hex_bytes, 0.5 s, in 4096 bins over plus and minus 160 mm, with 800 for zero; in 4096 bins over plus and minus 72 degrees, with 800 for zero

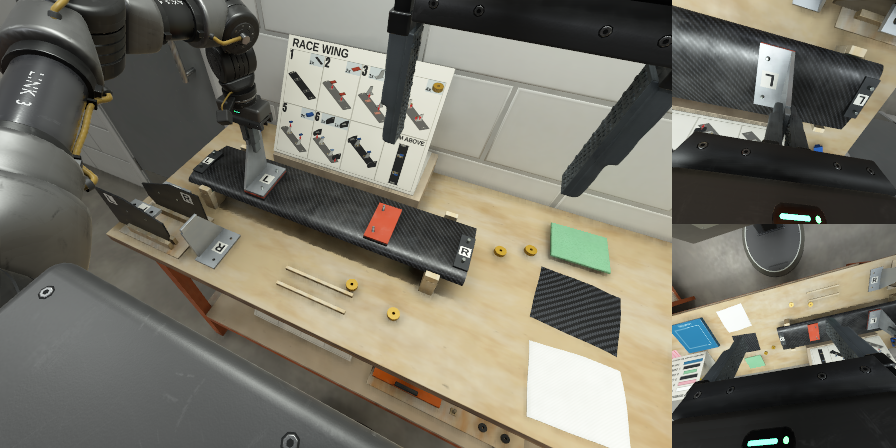R 97 137 173, 0 100 0, -90 0 44, 110. L -201 497 630, 0 100 0, -91 0 42, 6. Base. Head 26 52. Camera 678, 0 79 62, 100 0 0

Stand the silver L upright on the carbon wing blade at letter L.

8008008008008008000007FB80380E800800800D32800800800800800
